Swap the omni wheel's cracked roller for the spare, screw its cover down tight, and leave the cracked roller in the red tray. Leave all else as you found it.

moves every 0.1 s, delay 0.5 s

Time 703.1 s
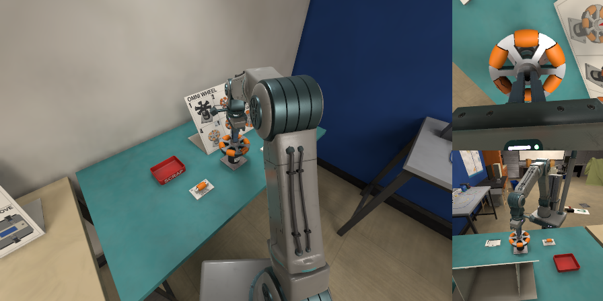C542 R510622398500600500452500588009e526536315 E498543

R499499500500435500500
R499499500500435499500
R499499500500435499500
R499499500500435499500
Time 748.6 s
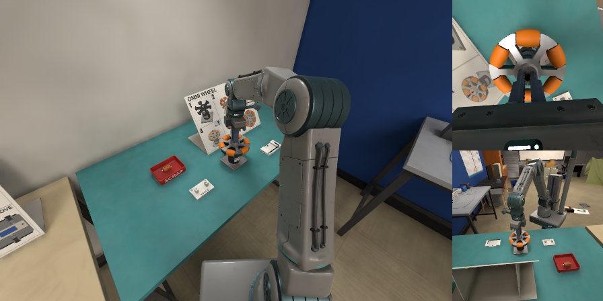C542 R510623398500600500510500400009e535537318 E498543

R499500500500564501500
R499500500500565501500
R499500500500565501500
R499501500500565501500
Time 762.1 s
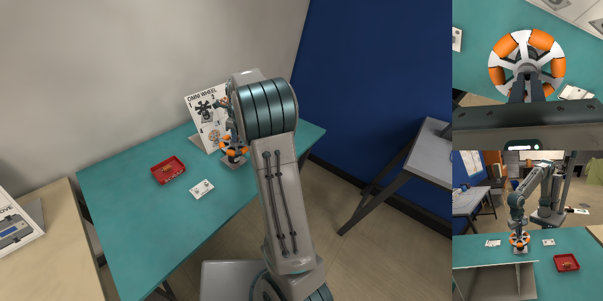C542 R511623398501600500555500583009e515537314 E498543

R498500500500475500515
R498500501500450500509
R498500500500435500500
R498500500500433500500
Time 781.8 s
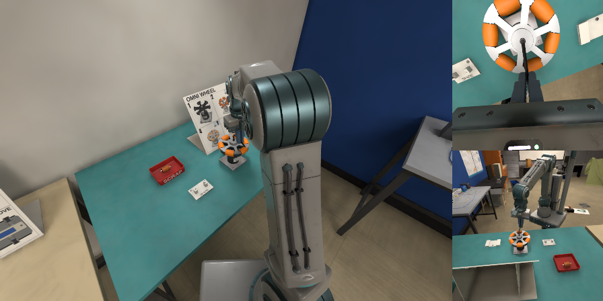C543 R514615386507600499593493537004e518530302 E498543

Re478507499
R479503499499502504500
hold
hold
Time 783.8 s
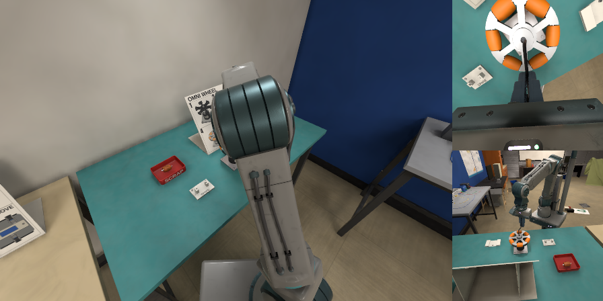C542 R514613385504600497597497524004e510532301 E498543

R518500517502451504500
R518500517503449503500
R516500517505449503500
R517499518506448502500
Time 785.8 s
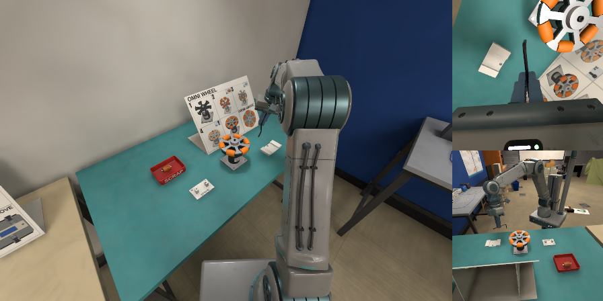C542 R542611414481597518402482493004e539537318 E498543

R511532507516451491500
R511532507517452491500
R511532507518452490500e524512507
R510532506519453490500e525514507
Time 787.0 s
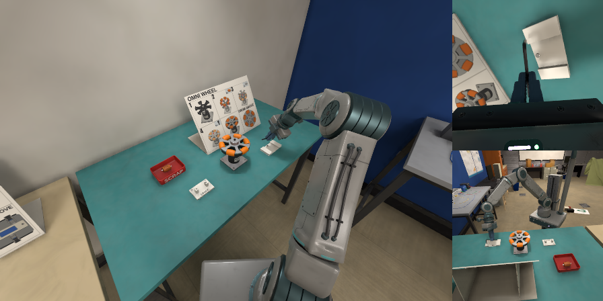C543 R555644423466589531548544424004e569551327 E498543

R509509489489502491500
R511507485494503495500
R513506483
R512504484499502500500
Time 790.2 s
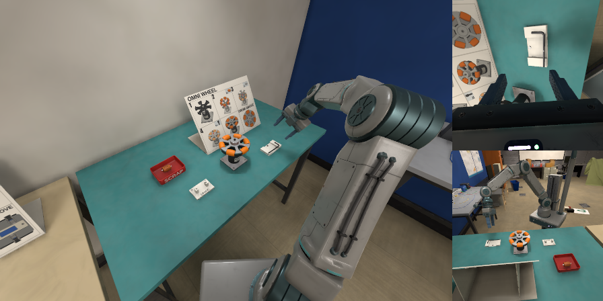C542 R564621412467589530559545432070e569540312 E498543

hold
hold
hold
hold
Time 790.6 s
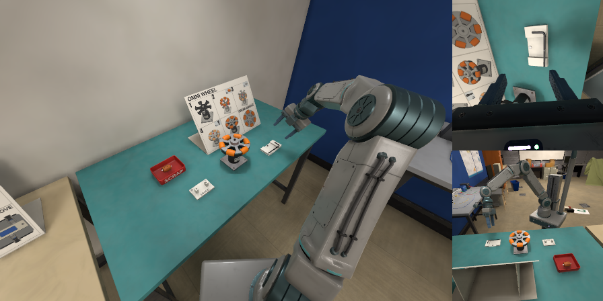C542 R564621412466589530559545432070e569540312 E498543

hold
hold
hold
hold
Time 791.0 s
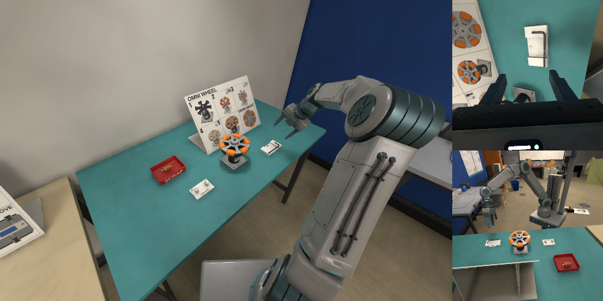C542 R564621412466589530559545432070e569540312 E498543

done
